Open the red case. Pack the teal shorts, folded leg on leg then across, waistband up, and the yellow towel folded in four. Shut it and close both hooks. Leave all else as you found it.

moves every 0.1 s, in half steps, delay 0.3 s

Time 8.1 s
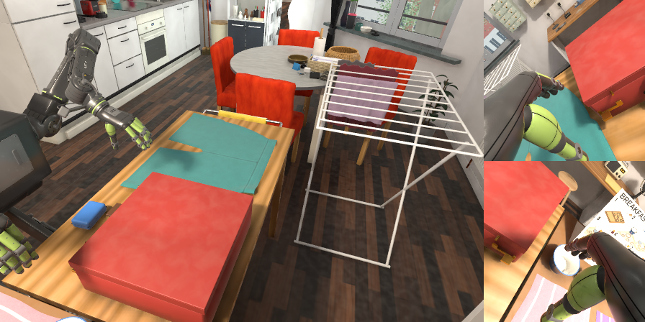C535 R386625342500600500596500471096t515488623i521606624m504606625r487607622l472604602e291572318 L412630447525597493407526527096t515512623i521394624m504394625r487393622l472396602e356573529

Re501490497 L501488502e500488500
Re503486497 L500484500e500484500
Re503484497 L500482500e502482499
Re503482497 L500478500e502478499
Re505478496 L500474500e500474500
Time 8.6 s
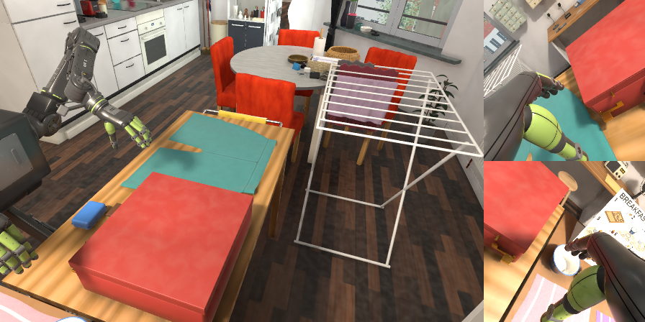C535 R386625342500600500596500471096t515488623i521606624m504606625r487607622l472604602e292571318 L412628447525597493407526527096t515512623i521394624m504394625r487393622l472396602e355572529

Re505476496 L500470500e500472500
Re507472496 L500468500e500468500
R500500500e507470496 L500466500e500466500
Re509468495 L500464500e500462500
Re511466494 L500460500e500460500
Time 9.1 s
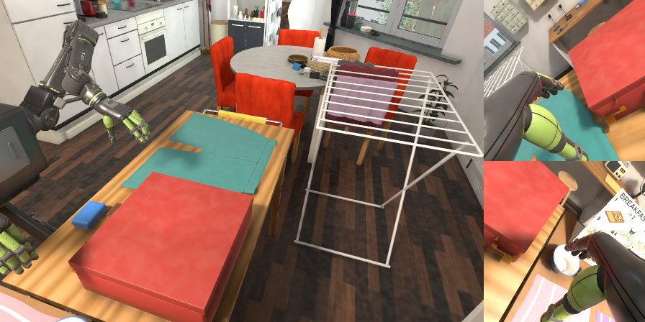C535 R386625342500600500596500471096t515488623i521606624m504606625r487607622l472604602e293565317 L412622447525597493407526527096t515512623i521394624m504394625r487393622l472396602e355565529

Re511464496 L500458500e500458500
Re513464496 L500456500e500460500
Re515464495 L501456502e498460501
R500498500e515464495 L501454502e498458501
Re517464494 L498452501e498458501
